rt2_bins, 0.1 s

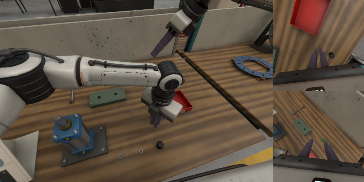R 566 -194 261, 35 35 -87, 71 -71 0, 50. L 347 -138 51, -1 1 -100, -80 -60 0, 12. Base. Camera 147 -16 498, 66 -14 -74, -20 -98 0

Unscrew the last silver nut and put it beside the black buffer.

0 128 128 128 128 128 128 155 128 127 121 128 128 128 255 128 128 128
